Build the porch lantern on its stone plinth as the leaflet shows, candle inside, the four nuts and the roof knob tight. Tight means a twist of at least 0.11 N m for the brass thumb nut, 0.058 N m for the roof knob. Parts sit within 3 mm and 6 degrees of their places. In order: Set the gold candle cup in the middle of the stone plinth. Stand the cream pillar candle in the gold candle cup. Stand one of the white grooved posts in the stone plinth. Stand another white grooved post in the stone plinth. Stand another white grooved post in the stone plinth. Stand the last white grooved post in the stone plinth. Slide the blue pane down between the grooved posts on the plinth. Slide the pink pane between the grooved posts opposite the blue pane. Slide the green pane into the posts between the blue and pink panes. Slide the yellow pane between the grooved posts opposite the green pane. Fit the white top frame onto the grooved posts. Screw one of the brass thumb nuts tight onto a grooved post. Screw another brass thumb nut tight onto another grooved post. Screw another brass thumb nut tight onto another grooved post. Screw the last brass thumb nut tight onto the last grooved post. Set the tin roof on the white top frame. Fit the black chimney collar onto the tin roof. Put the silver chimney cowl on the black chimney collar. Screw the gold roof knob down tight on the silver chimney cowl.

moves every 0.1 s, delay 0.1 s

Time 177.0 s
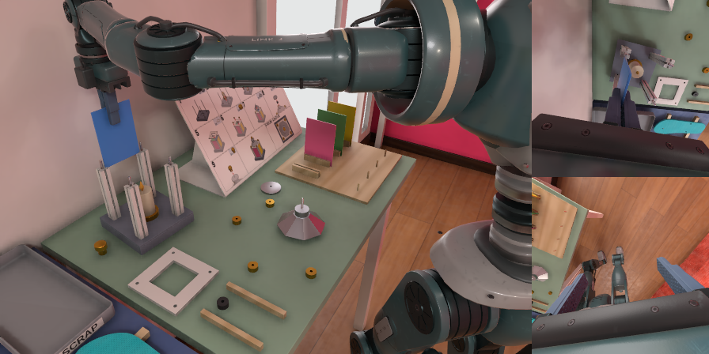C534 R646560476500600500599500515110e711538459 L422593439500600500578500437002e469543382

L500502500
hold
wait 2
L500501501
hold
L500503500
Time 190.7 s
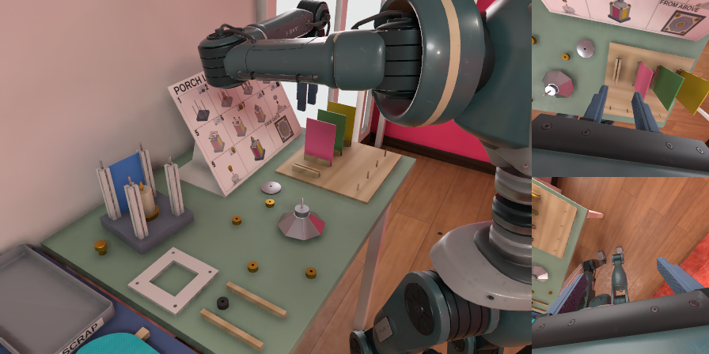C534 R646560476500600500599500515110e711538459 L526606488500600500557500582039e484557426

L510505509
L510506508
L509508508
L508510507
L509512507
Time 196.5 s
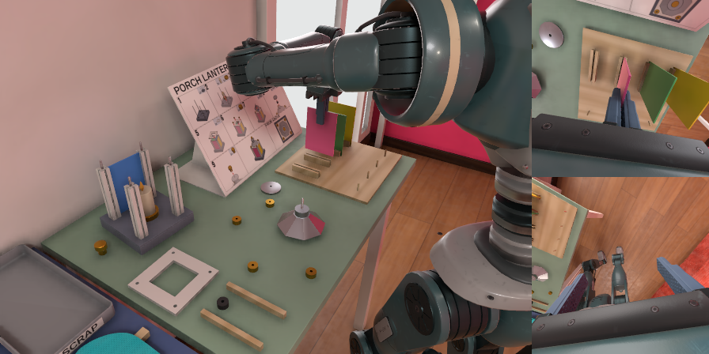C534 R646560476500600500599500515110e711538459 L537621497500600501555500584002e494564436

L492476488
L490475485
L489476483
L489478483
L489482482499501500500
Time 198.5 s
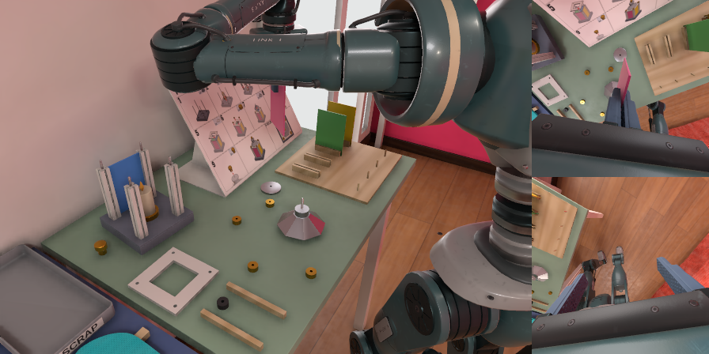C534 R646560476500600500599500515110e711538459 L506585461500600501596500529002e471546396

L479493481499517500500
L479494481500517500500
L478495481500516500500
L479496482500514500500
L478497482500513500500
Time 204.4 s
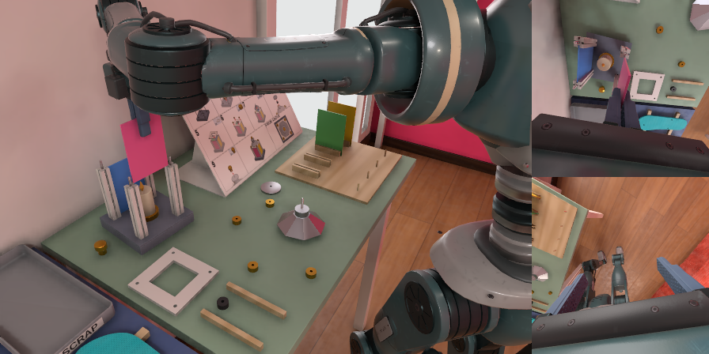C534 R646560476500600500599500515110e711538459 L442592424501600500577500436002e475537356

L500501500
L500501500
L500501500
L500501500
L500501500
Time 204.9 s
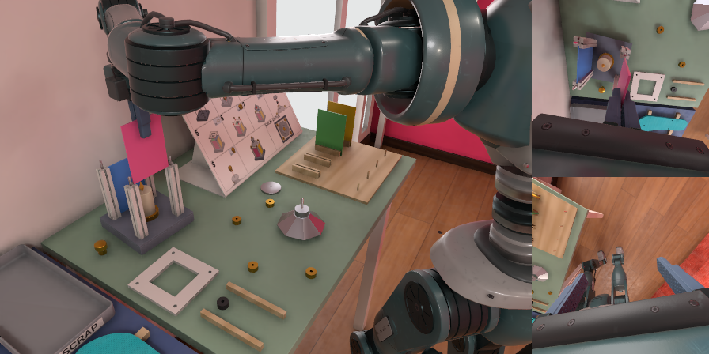C534 R646560476500600500599500515110e711538459 L442593424501600500577500436002e475537357

L500501500
L500502500
L500502500
hold
L500501500
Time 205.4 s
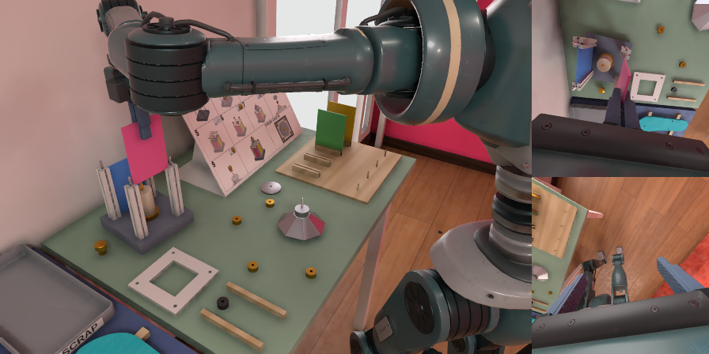C534 R645560476500600500599500515110e711538459 L442594424501600500577500436002e474537357

hold
hold
hold
L500501500
L500502500
L500503500
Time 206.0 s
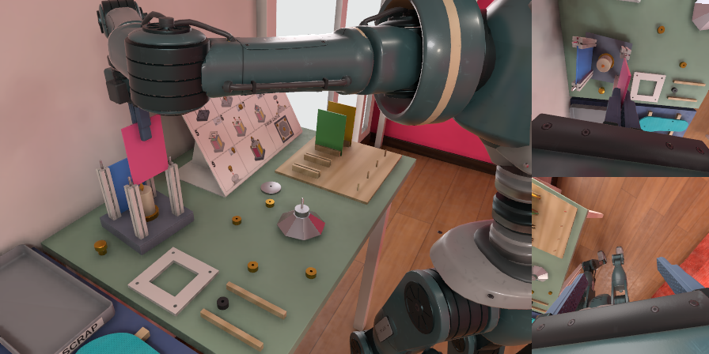C534 R646560476500600500599500515110e711538459 L442594424501600500577500436002e474537357

L500504500
L501504500
L501504500
L500504500
L499504500
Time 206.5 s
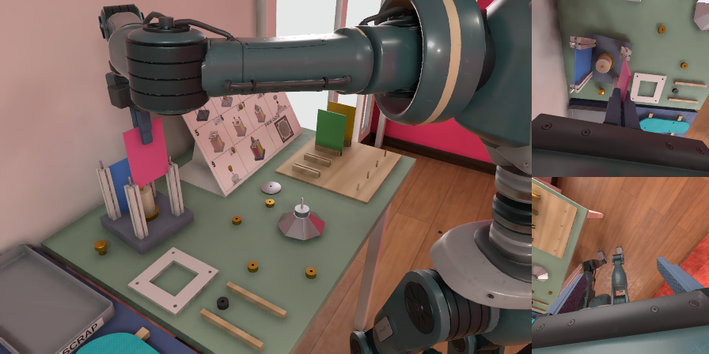C534 R646560476500600500599500515110e711538459 L442596424501600500577500436002e475537357

L500504500
L500505500
L500505500
L500505500
L500504500
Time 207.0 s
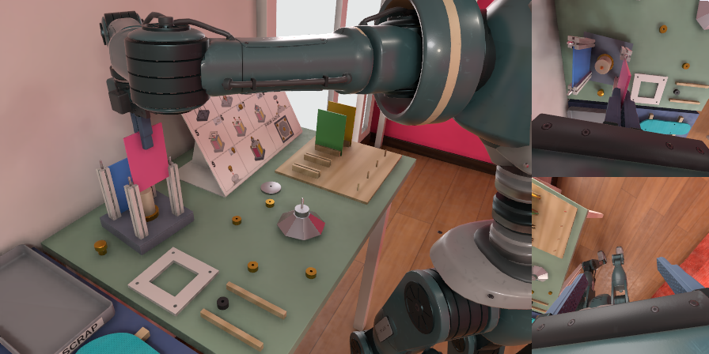C534 R646560476500600500599500515110e711538459 L442599424501600500577500436002e474537357

L500504500
L500505500
L500505500
L500505500
L500505501
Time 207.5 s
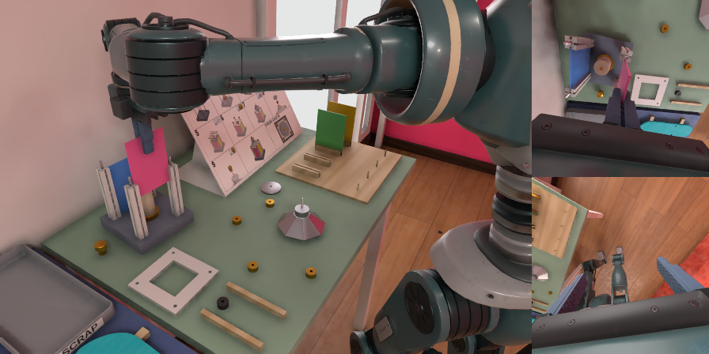C534 R645560476500600500599500515110e711538459 L442602424501600500577500436002e474537357

L500505501
L500505500
L499506499
L499507500
L500507500
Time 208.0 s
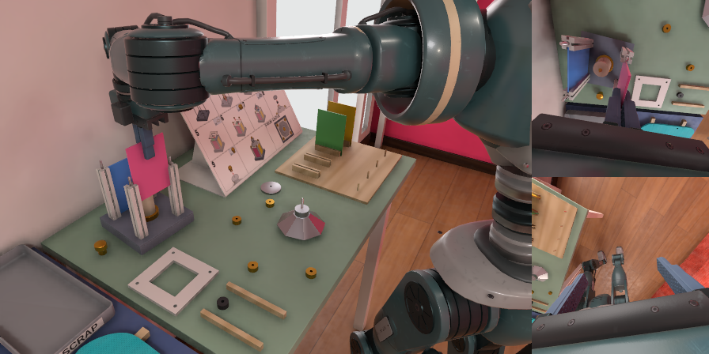C534 R646560476500600500599500515110e711538459 L441605424501600500577500436002e474537358

L500506500
L500506500
L500507499
L500507499
L500507500
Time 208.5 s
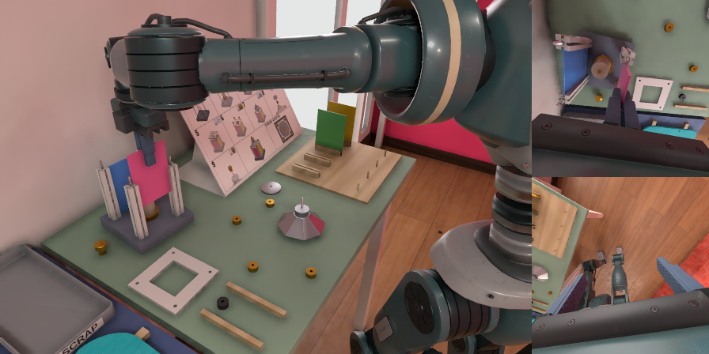C534 R645560476500600500599500515110e711538459 L441609424501600500577500436002e474537358

L500507501
L500507500
L500507500
L501507500
L501507500
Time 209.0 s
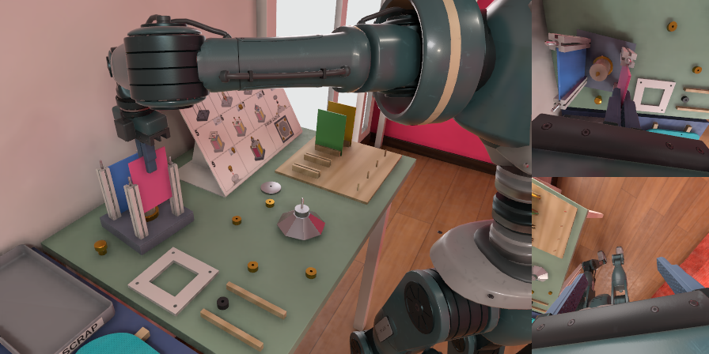C534 R646560476500600500599500515110e711538459 L441613424501600500577500436002e473537359

L500507500
L500506500
L500506500
L500506500
L500506500
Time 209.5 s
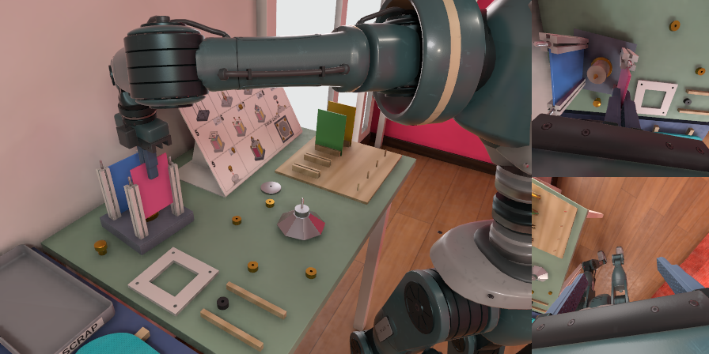C534 R646560476500600500599500515110e711538459 L442617424501600500577500436002e473537360

L500506500
L500506500
L500506500
L500506500
L500505500
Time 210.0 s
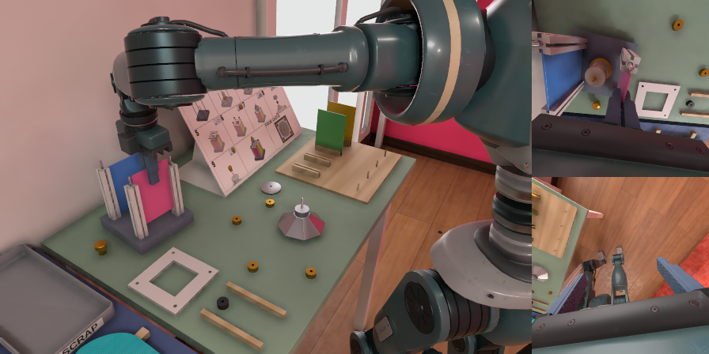C534 R645560476500600500599500515110e711538459 L442620424501600500577500436002e473538361

L500505500
L500505500
L500504500
L500504500
L500504500
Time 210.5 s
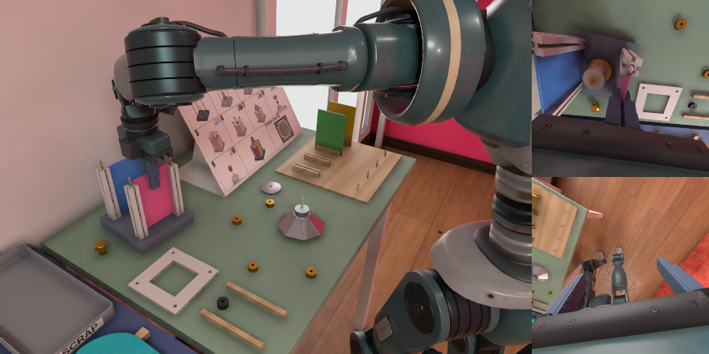C534 R645560476500600500599500515110e711538459 L442623424501600500577500436002e472538362

L500504501
L500503501
L500503500
hold
L501502500
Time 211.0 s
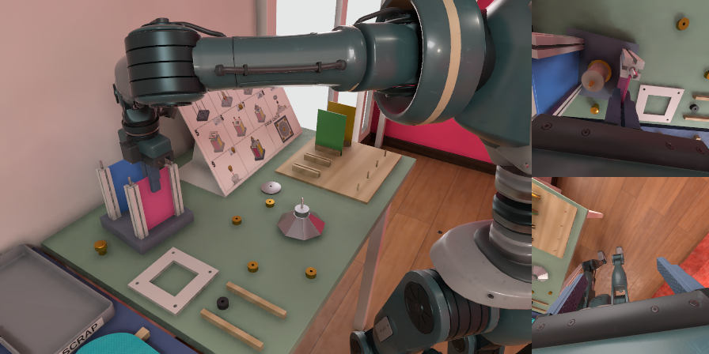C534 R646560476500600500599500515110e711538459 L442625424501600500577500436002e472539363

L500502500
hold
hold
L500502500
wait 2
L500502499501499500520
hold
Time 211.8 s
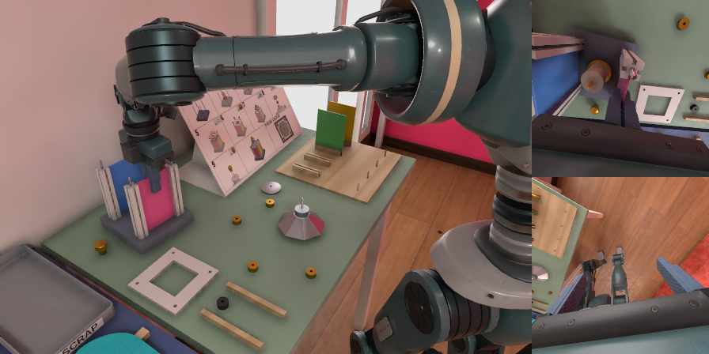C534 R646560476500600500599500515110e711538459 L442625424500600500577500437002e472539364

L500501500500500500500
hold
hold
hold
hold
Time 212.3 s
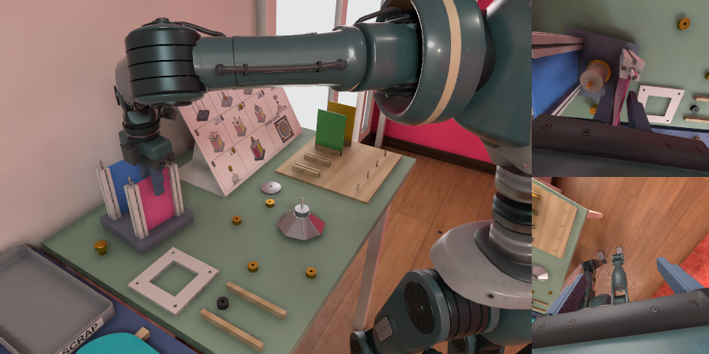C534 R646560476500600500599500515110e711538459 L442626424500600501578500437022e472539363

hold
L500498500
L500497501
L500494500
L500492500
L500490499
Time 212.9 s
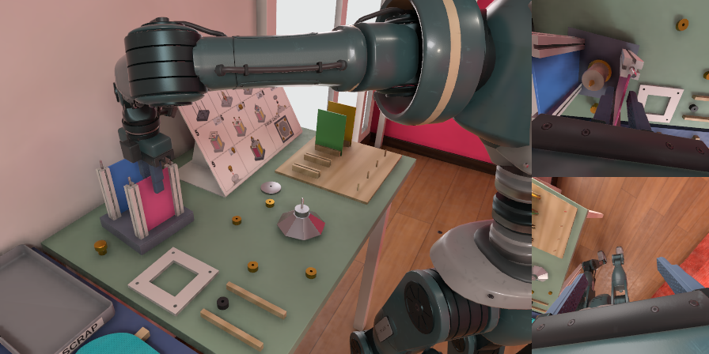C534 R645560476500600500599500515110e711538459 L442624424500600501578500437022e472538363

L500488499e502502493
L500487500
L500487501500500500505
L499486501
L500485499
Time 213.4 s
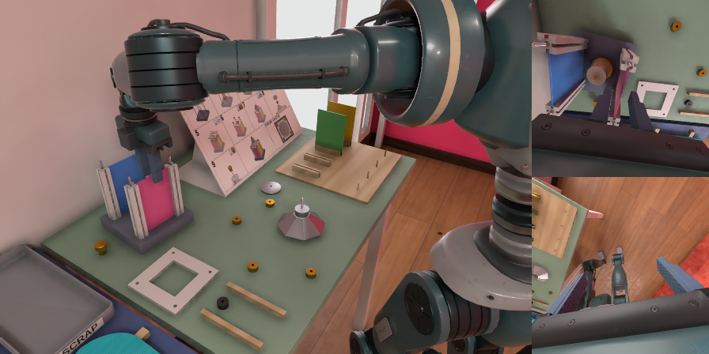C534 R646560476500600500599500515110e711538459 L442617424500600501577500437027e473538360

L500483499
L500482499499500500503
L500485499
L500489500
hold
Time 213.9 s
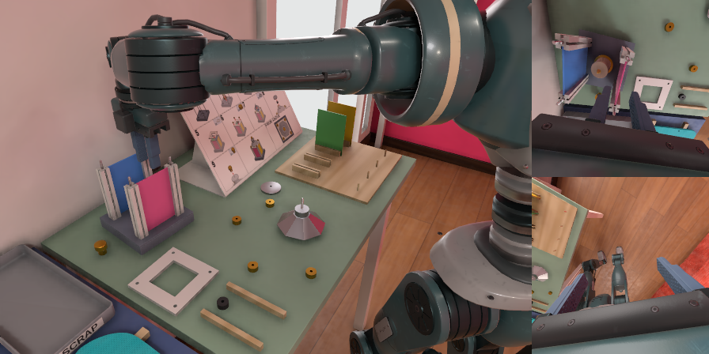C534 R646560476500600500599500515110e711538459 L442608424500600500577500437030e474537358

L500499500
hold
hold
L507498504
L515497508
L523495511
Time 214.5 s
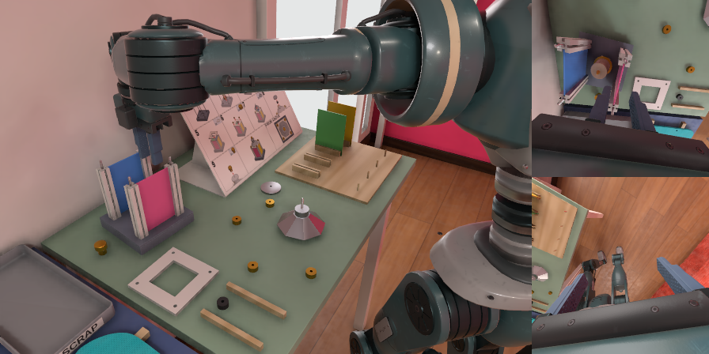C534 R645560476500600500599500515110e711538459 L444606425500600500577500437030e474537358

L528493514
L531493515
L531494515
L529494514
L529494514
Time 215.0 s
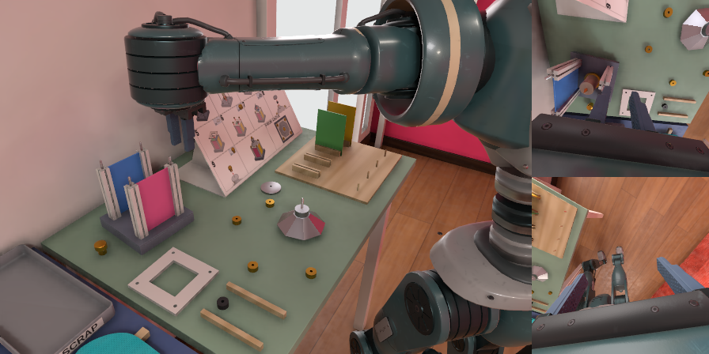C534 R646560476500600500599500515110e711538459 L460603433500600500578500437030e474537359

L528494516
L526496517
L523498517
L522499517
L521499517500499500500
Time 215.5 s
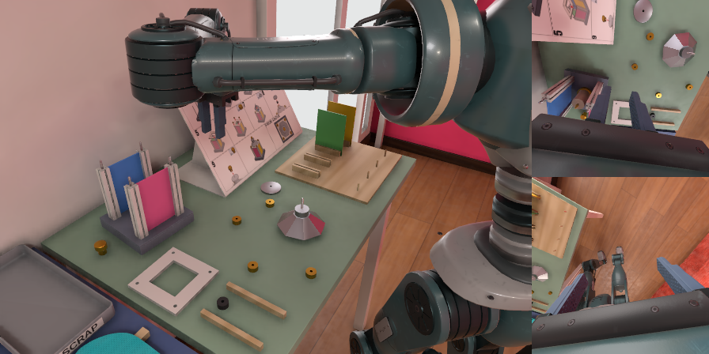C534 R646560476500600500599500515110e711538459 L474601442500600500578500437030e472539366

L521500517500497500500
L521500517500496500500
L520500517500494500500
L520500517501492500500
L520500517500491500500
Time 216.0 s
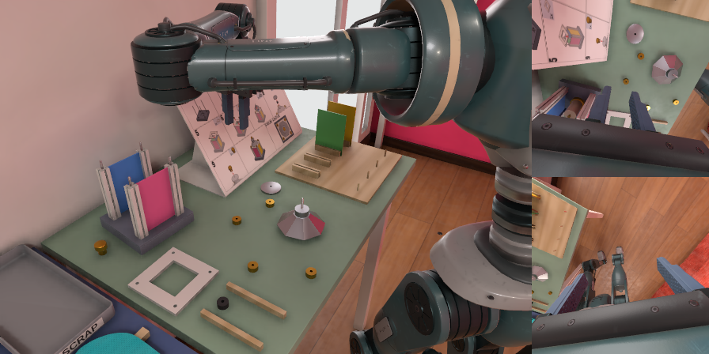C534 R645560476500600500599500515110e711538459 L486601451500600500583500444030e470543377

L519500517500489500500e499503523
L519501519500488500505e499502523
L520502519500487500500
L520502519500486500500
L518502519500485500500
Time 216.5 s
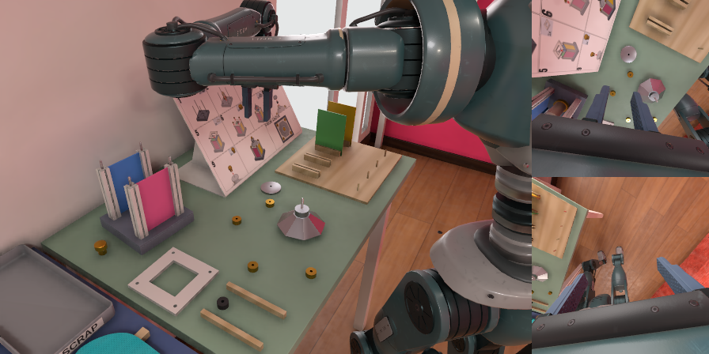C534 R646561476500600500599500515110e711538459 L497601461500600500593500463035e470546390

L519502518501483500500
L519501518501483500500
L518500518500483499500
L517501518500482499500
L517502518500482500500
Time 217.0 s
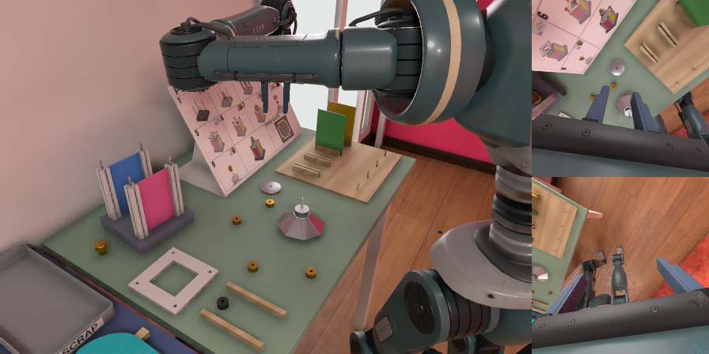C534 R646560476500600500599500515110e711538459 L507602472501600500600499495035e472549404

L517502518500482500500
L517501518500482500504
L517502517500481500500
L516502516501482500500
L515503517501482500500
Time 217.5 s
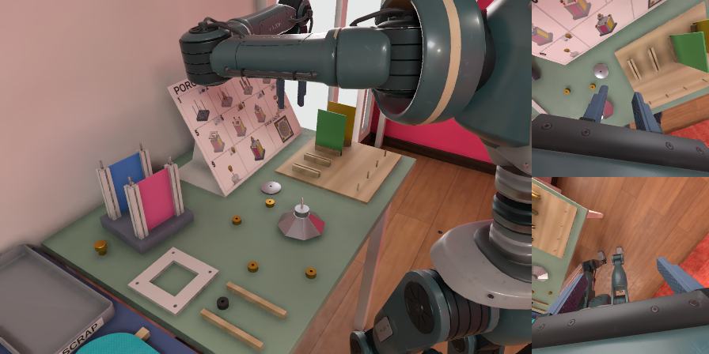C534 R646560476500600500599500515110e711538459 L517603482500600500595500531039e477552416

L515503517500482500500
L516502517500483500500e512500520
L515502516500484500500
L514502515500485500500
L514503515500485500500
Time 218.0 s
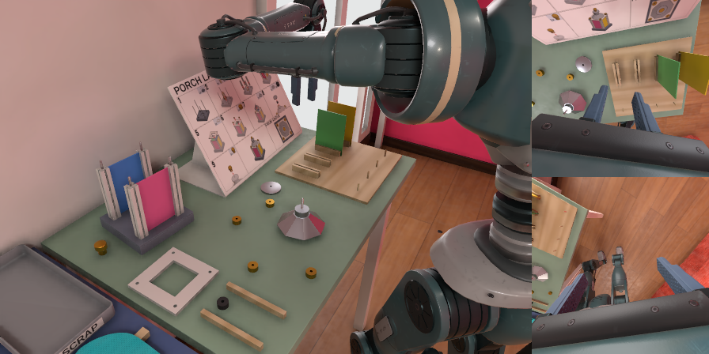C534 R646560476500600500599500515110e711538459 L525604491501600500580500560039e483553427

L514502515500486500500
L513502514500488500500
L513502513501489500500
L513503512501490500500
L512503512500492500500
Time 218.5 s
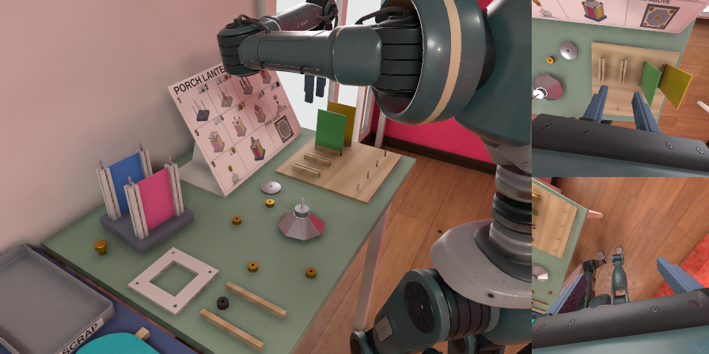C534 R646560476500600500599500515110e711538459 L533605499501600500563499578039e490554435

L512503512500494500500
L511502511500495500500
L511502511500497500500
L510504510
L509506509
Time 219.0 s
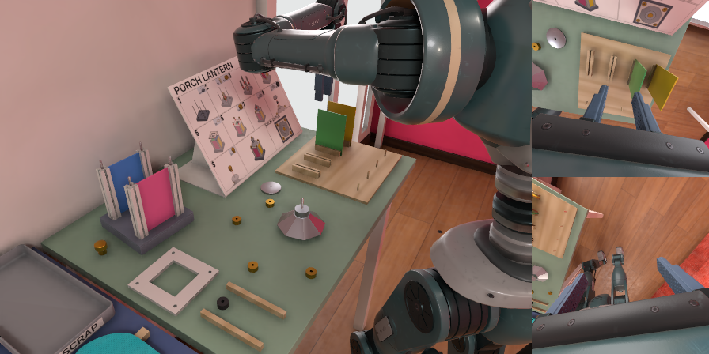C534 R645560476500600500599500515110e711538459 L539607505500600500555500584039e497555442

L509508509
L509510509
L508512508
L508514507
L508514506
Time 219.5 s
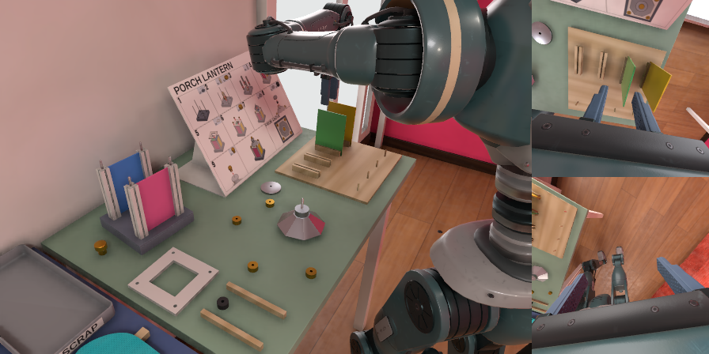C534 R646560476500600500599500515110e711538459 L544612510500600500555500584039e503557446

L508514506
L506511504
L504508502
L502503501
hold
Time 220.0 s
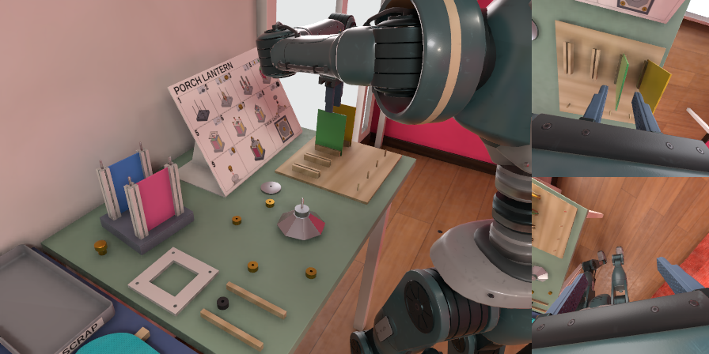C534 R646560476500600500599500515110e711538459 L547619512500600500555500584039e507560448

L500500500
hold
L499500500500499500500
L499503500
L499506500
L499509500
L499510499
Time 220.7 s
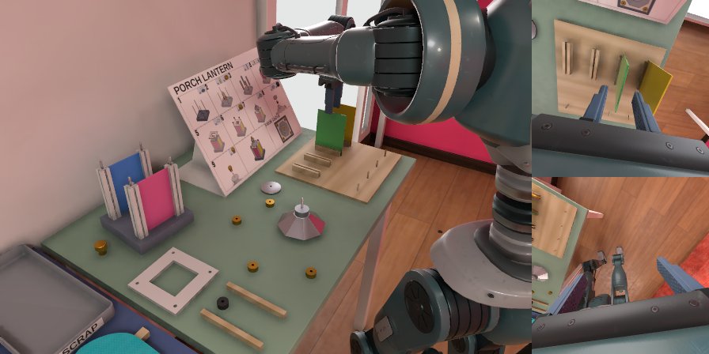C534 R646560476500600500599500515110e711538459 L547620512500600500554500584039e508561448

L499510499
L499509500
L499508500
L500508500500500500496
L500508500
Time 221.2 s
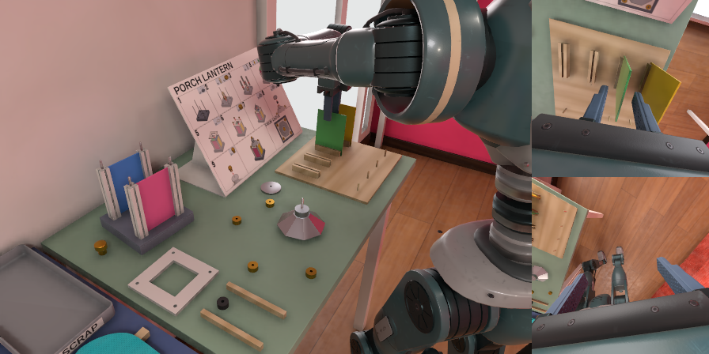C534 R646560476500600500599500515110e711538459 L546625512500600500554500584039e508563447

L500507500500500500492
L500507500
L500506500500500500494
L500506500
L500505500500500500497
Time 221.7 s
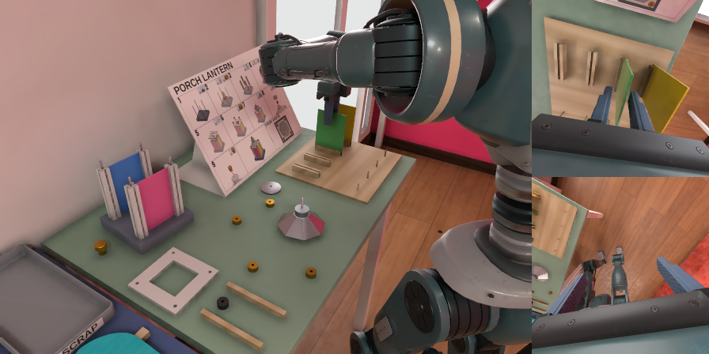C534 R646560476500600500599500515110e711538459 L546629512500600500554500584025e509565447

L500504499
hold
L500501500
hold
hold
